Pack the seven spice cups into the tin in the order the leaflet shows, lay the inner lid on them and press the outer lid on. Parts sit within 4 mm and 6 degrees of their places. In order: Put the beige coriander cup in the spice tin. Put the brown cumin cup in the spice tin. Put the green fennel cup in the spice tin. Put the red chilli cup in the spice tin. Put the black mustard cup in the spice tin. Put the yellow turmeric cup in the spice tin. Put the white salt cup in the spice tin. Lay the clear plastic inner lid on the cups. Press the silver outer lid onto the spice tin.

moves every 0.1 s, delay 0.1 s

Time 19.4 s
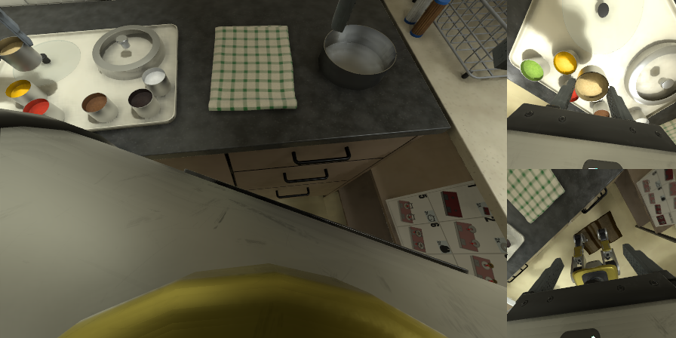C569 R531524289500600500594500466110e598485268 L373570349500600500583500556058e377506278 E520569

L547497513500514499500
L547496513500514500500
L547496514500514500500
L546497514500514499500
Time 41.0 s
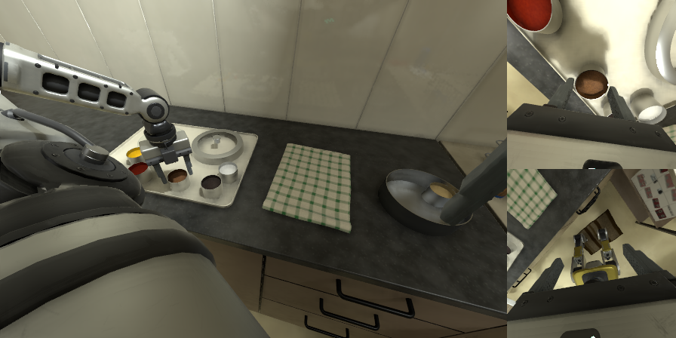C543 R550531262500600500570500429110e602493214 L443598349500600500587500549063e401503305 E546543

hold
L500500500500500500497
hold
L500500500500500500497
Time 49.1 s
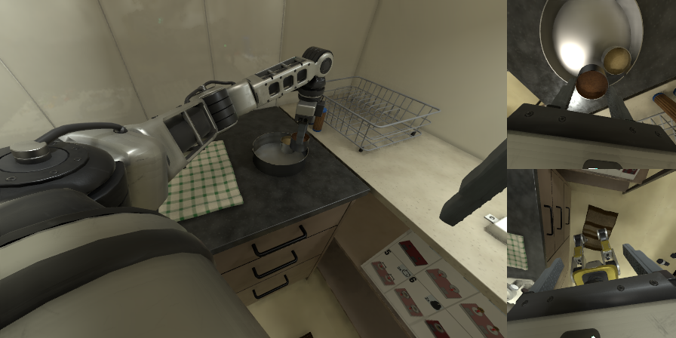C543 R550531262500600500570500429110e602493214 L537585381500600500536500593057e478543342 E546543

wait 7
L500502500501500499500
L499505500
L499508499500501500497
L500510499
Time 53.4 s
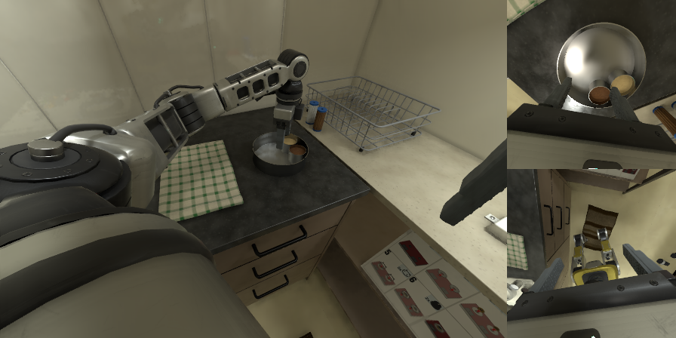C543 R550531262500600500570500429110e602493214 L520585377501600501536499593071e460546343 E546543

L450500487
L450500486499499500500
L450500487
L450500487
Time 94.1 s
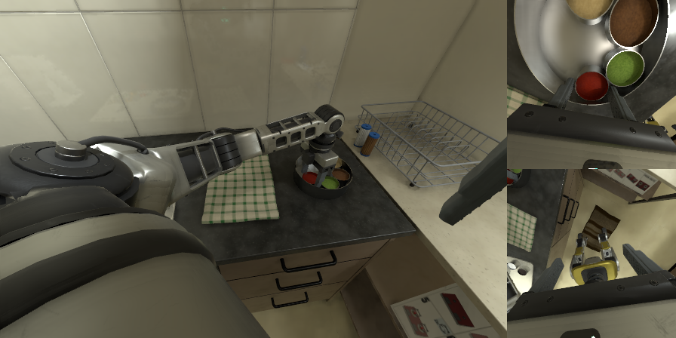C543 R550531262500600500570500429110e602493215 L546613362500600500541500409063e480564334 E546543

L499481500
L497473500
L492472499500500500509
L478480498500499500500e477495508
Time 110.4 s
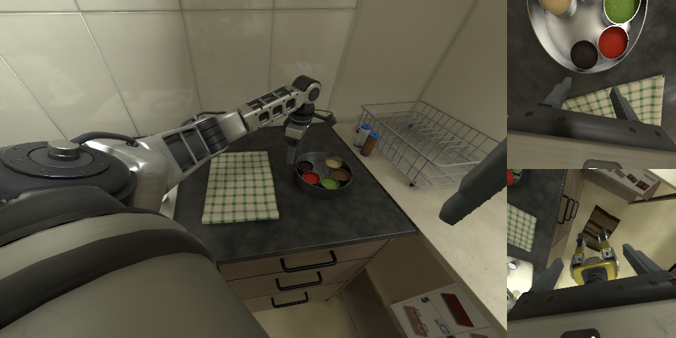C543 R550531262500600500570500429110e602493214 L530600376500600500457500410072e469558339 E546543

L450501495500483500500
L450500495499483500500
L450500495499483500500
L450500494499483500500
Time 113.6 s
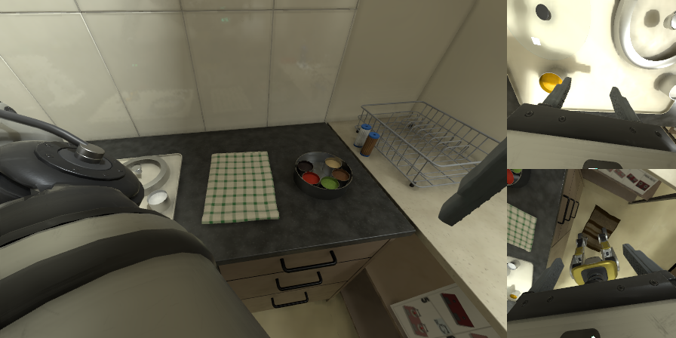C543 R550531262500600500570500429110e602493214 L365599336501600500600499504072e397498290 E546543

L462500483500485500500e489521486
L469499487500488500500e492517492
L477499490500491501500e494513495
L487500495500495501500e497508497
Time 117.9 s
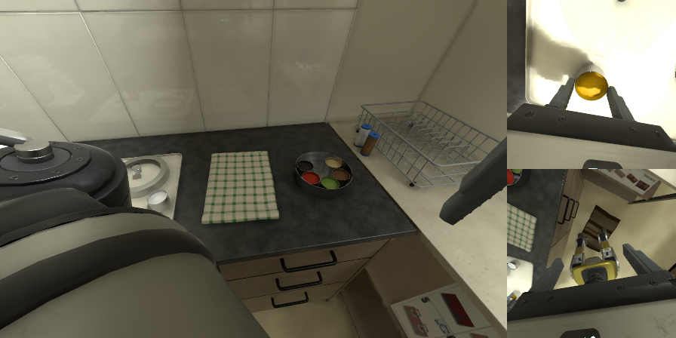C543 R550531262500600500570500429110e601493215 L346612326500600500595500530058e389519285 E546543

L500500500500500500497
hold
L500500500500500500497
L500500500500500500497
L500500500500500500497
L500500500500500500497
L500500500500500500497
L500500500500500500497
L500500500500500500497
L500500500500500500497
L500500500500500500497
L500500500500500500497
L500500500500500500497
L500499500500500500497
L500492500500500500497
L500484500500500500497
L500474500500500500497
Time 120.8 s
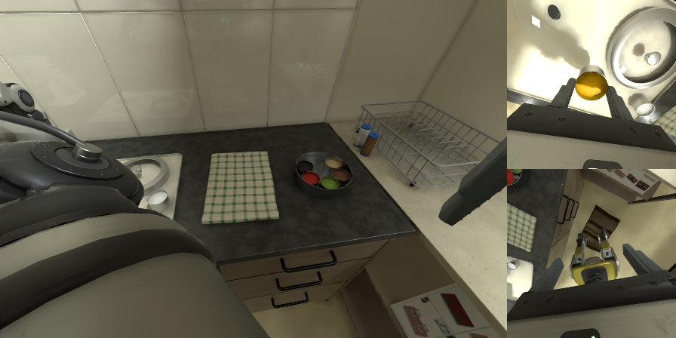C543 R550531262500600500570500429110e602493215 L374593346500600499594500533058e397498291 E546543

L537501522500499500500
L537500522e510496518
L537500523500499500500e510497519
L538500522e509499518
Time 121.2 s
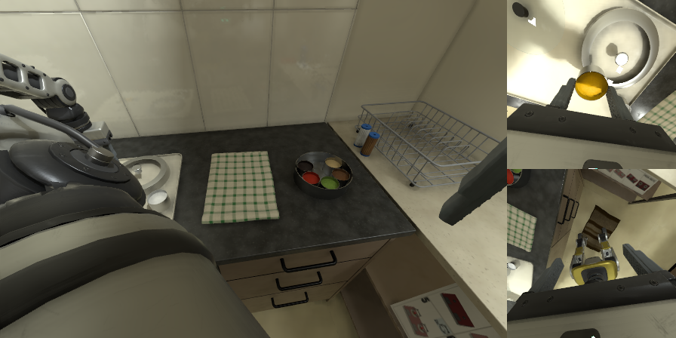C543 R550531262500600500570500429110e601493215 L392594357499600499594501535058e402496300 E546543

L539501521500499499500e508502517
L539501520501499499500
L539501520501499500500
L540501519500499500500
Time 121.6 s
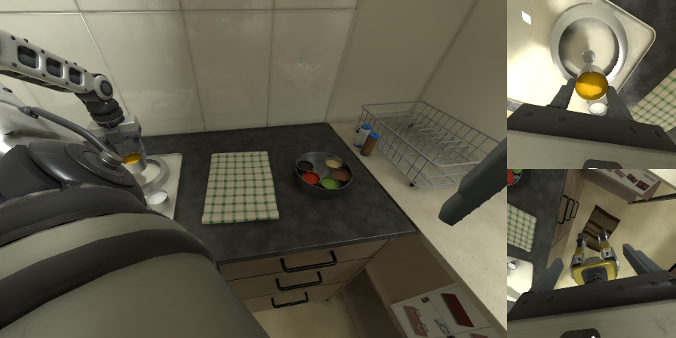C543 R550531262500600500570500429110e602493215 L409594366500600500593500536058e405497308 E546543

L541501519500498500500
L540501518
L540501518
L540501517500499499500
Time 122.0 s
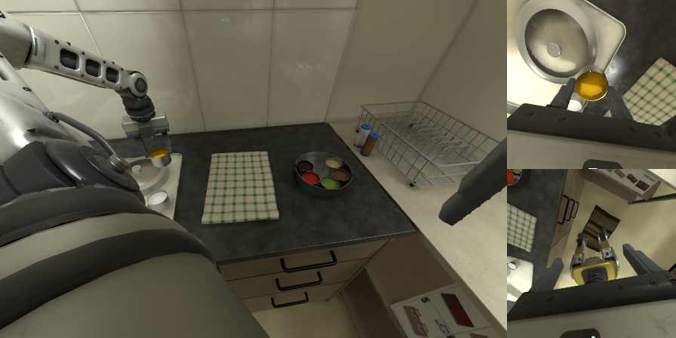C543 R550531262500600500570500429110e602493215 L424595373499600499592501538058e408501314 E546543

L540501517
L540501517500499500500
L541501516
L542501515501499500500
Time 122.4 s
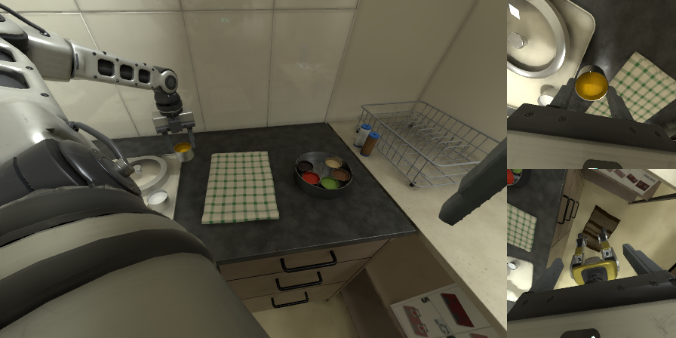C543 R550531262500600500570500429110e602493215 L441595381500600499592501539058e411510321 E546543

L542501515
L541501515500498499497
L541501514500498499497
L542500513501499500497
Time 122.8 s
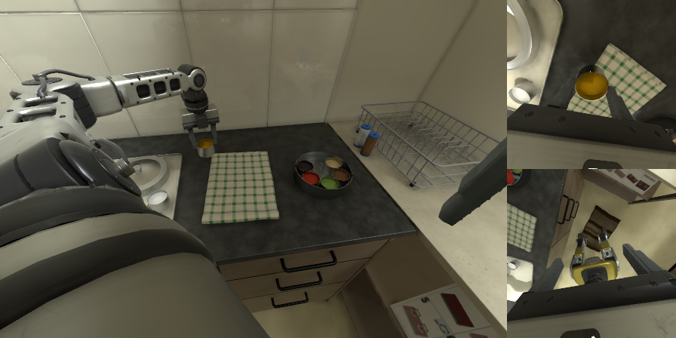C543 R550531262500600500570500429110e602493214 L461596388500600499591500542058e418541330 E546543

L544500513501499500497
L544500512500499500497
L543501512500499500497
L542500511501499500497
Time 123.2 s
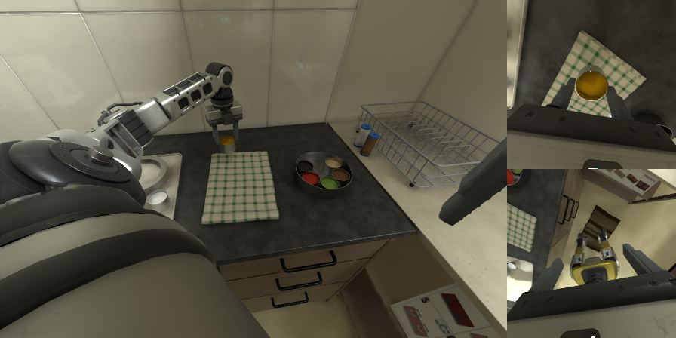C543 R550531262500600500570500429110e602493214 L477596392500600499590500543058e432551335 E546543

L542500510501499500497
L539500509501500500497
L536501508500500500497
L529501507500499500497
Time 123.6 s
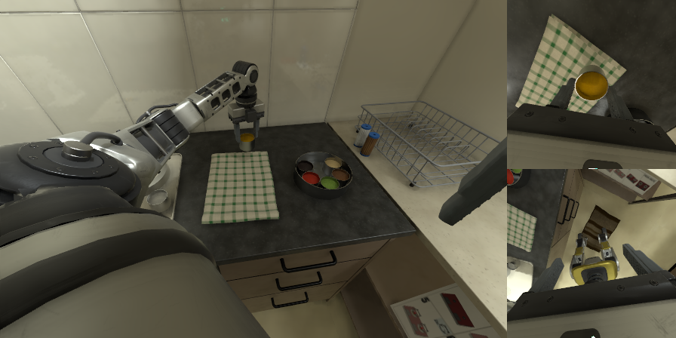C543 R550531262500600500570500429110e601493215 L494596397500600499590500544058e450554340 E546543

L522500505501499500497
L512500503501500500497
L504500501500500500497
L500500500500500500497
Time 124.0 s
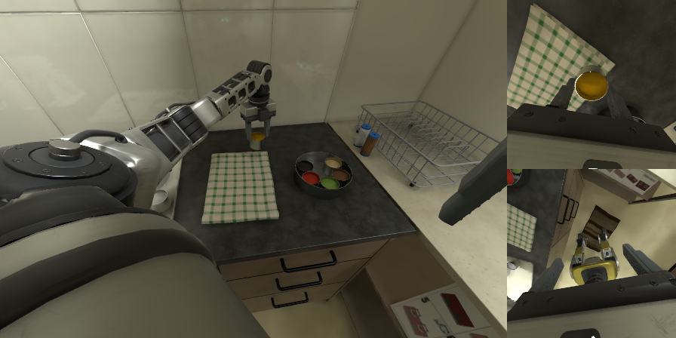C543 R550531262500600500570500429110e601493215 L502596399499600500589501545058e460553341 E546543

L500500500500500499497
L500500500500500499497
L500500500500500500497 B500500499
L500500500500500500497 B500500491
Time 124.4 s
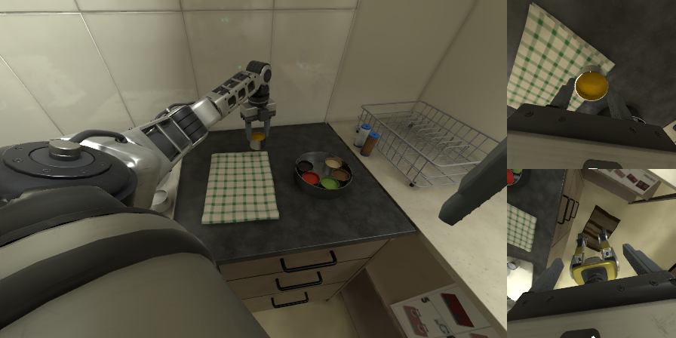C543 R550531262500600500570500429110e602493215 L502597399500600499589500545058e460553341 E546543

L500499500500500500497 B500500476
R501500499 L501499499500500500497 B500500459
L502499499500500501497 B500500445
L502500499500500501497 B500500437
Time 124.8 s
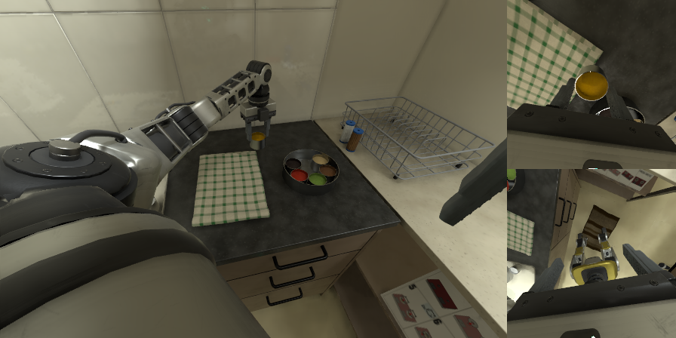C543 R550531262500600500570500429110e602493217 L503596398500600499589500545058e458553340 E546543

L502500500 B500500435
B500500440
L500499500500500499497 B500500451
L499499500500500499497 B500500466
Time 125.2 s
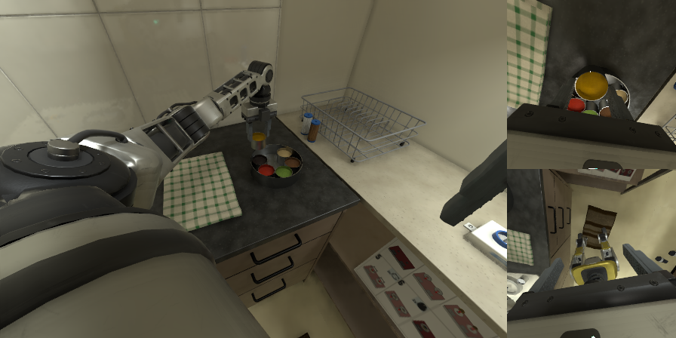C543 R550531262500600500570500429110e602493216 L503597399499600499589501545058e459553341 E546543

L498500501501500500497 B500500483
L498500501500500500497
L498500500
hold
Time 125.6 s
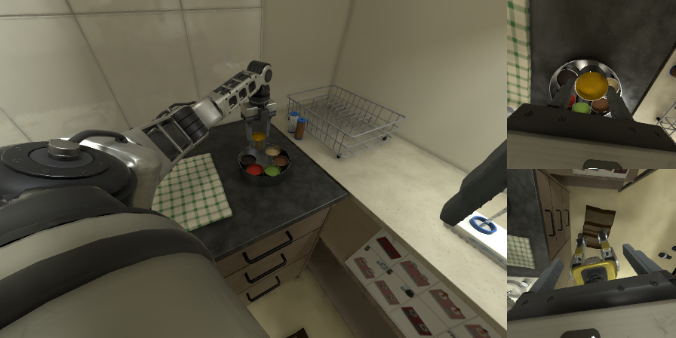C543 R550531262500600500570500429110e602493214 L502596399500600499589500545058e461553341 E546543

R500500500 L500500500500500500497
L500500500
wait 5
L500500500500500500497
L500500500500500500497
L500500500500500500497
L500501500500500500497
L500502499500500500497
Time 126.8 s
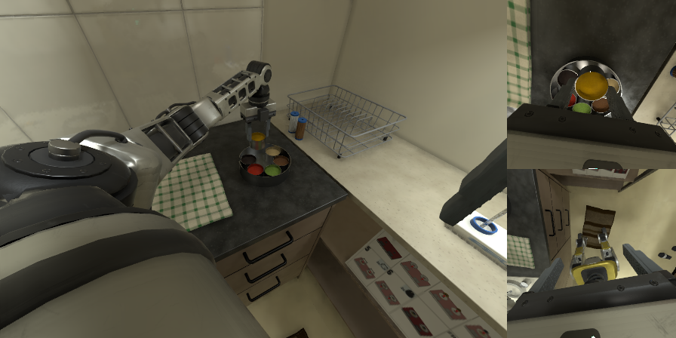C543 R550531262500600500570500429110e602493214 L502597399500600499589500545058e461553341 E546543

L500504499500500500497
L500505500501500500497
L500506500501500500497
L500506500500500500497
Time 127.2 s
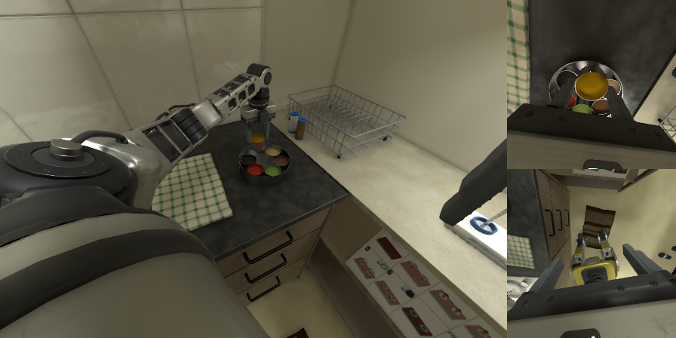C543 R550531262500600500570500429110e602493214 L502599398500600500589500545058e460554341 E546543

L500505500500500500497
L500504500500500500497
L500503500500500500497
hold
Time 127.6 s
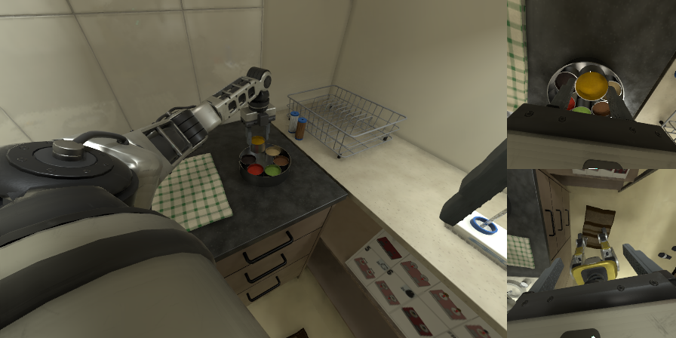C543 R550531262500600500570500429110e602493214 L502601398500600500589500545058e460555341 E546543

L500500500500500500497
L500499500500500500497
L500499500500500500497
L500500500500500500497
L500500500500500500497
L500500500500500500497
L500500500500500500497
L500500500500500500497
L500500499500500500497
L500500499500500500497
L500501500500500500497
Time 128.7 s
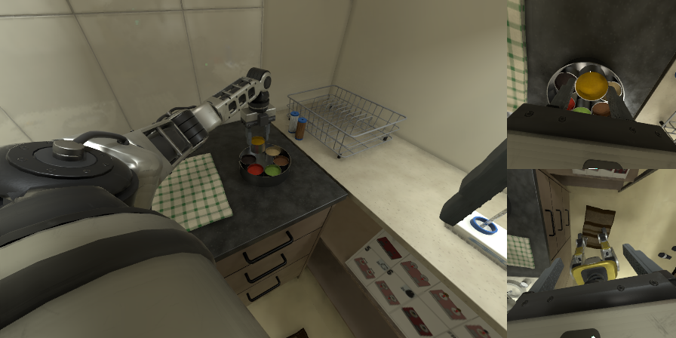C543 R550531262500600500570500429110e602493214 L502601398500600500589500545058e460555341 E546543

L500504500500501500497
L500506500500501500497
L500508500500500500497
L500509500501500500497
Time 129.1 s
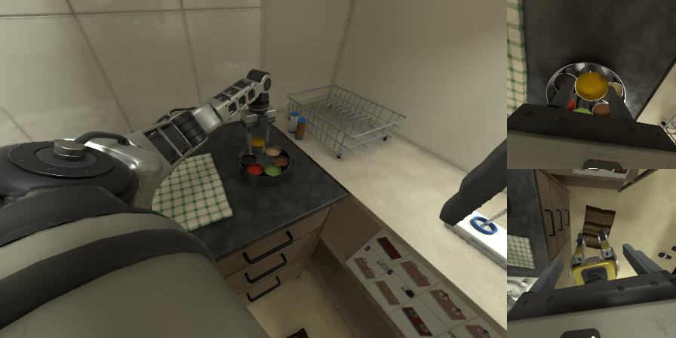C543 R550531262500600500570500429110e602493214 L502603398500600500590500544058e460556340 E546543

L500510500
L499510500
L500510500
L500509500
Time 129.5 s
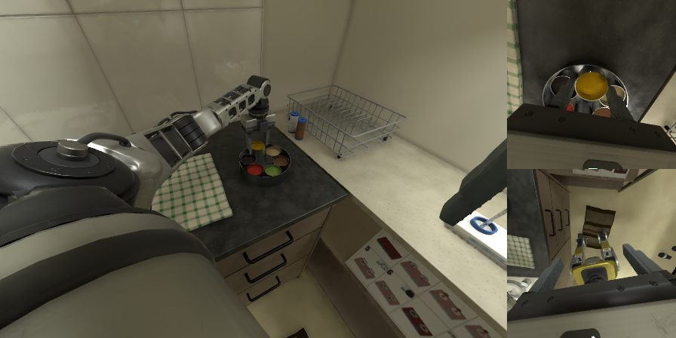C543 R550531262500600500570500429110e602493214 L502607398500600501590500544058e460558340 E546543

L500507500
L500506500
L500504500
L500502500
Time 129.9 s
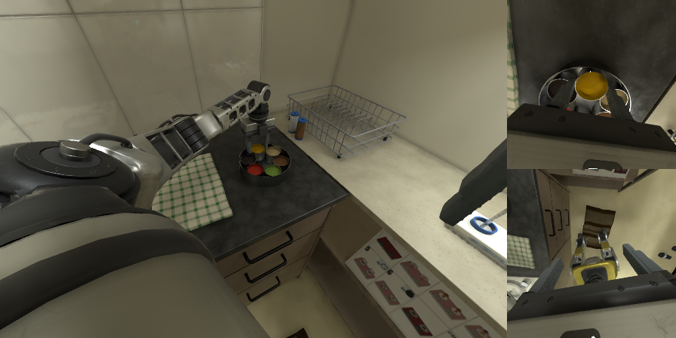C543 R550531262500600500570500429110e602493214 L502610398500600501590500544058e461558339 E546543

hold
hold
L500500500
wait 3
L500500500500500500497
L500500500500500500497
L500500500500500500505
hold
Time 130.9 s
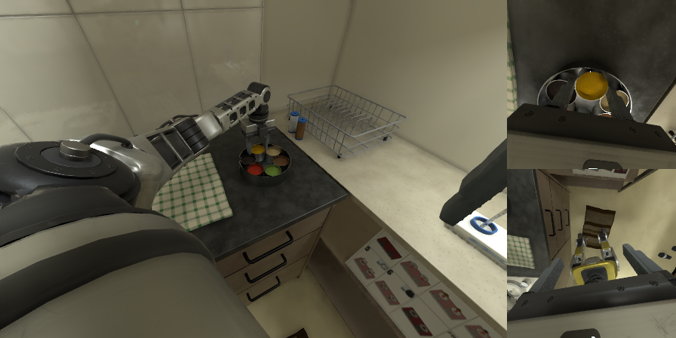C543 R550531262500600500570500429110e602493214 L502611398500600501590500544058e461559339 E546543

hold
hold
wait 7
L500490500
L499480499500500500503
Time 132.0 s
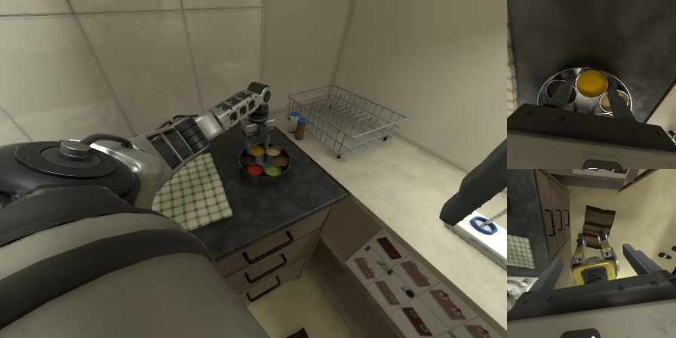C543 R550531262500600500570500429110e602493214 L502610398500600500590500544063e461558339 E546543

L495475497
L489476492499502500509
L477484483499504499500
L465493475499506499500
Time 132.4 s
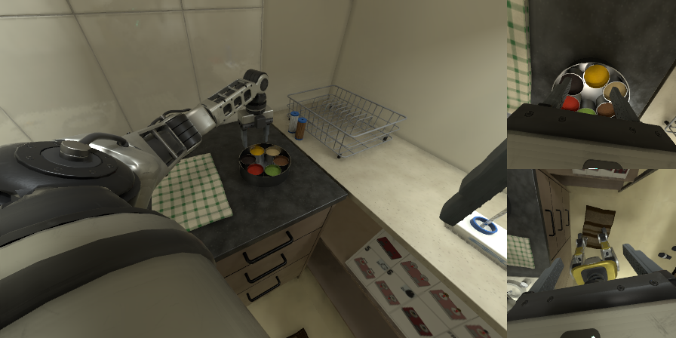C543 R550531262500600500570500429110e601493214 L497600395500600500591499542072e452557339 E546543

L459498470499507500500e443497487
L459500469499507500500
L458501469499507500500
L459500469500508500500e444460482
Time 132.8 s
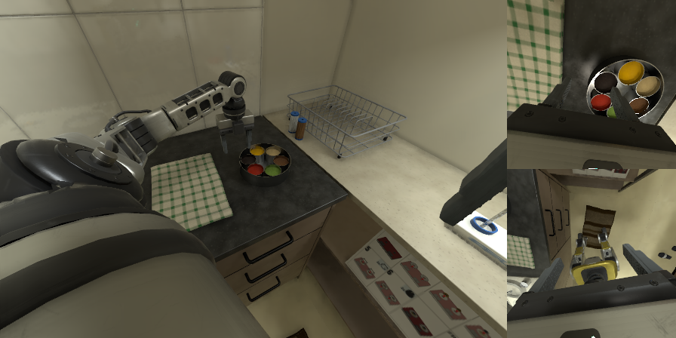C543 R550531262500600500570500429110e602493214 L482600383501600500594499533072e434555334 E546543

L463499472500507500500e452438485
L469499475499506500500
L470500476498506500500e483416488
L465499474499507500500e494419484
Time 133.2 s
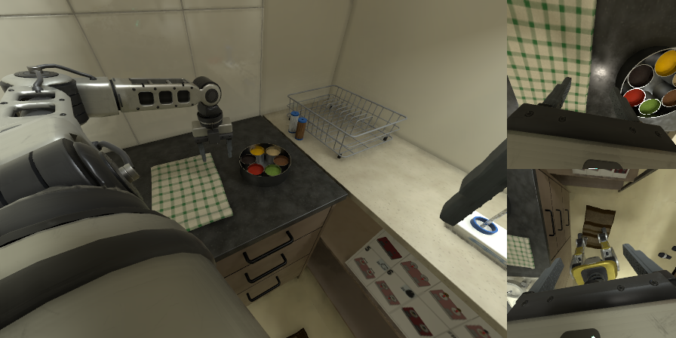C543 R550531262500600500570500429110e602493214 L466600370500600500598500522072e413522327 E546543

L458498472500506499500
L457499470499506499500
L458499470499507500500
L459500470500507500500
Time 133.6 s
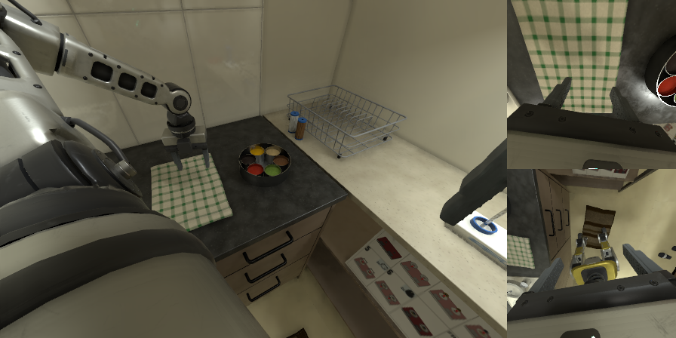C543 R550531262500600500570500429110e602493215 L450599359501600500599499514072e411502319 E546543

L459500470500507500500
L459500470500507501500
L460500471499507501500
L463500473499507500500
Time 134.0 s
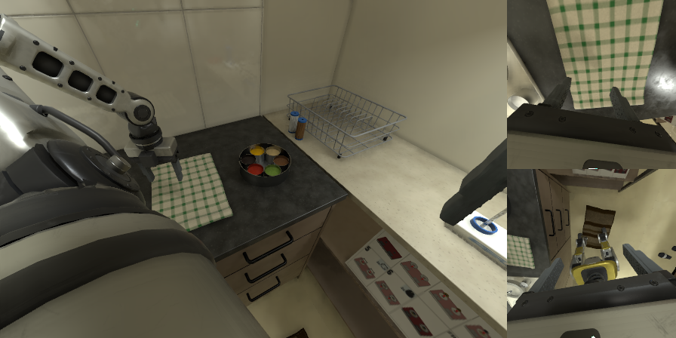C543 R550531262500600500570500429110e602493214 L432599346500600500600500503072e409490307 E546543

L468500476500506500500
L474500480500504500500
L482500486499503500500
L490500493
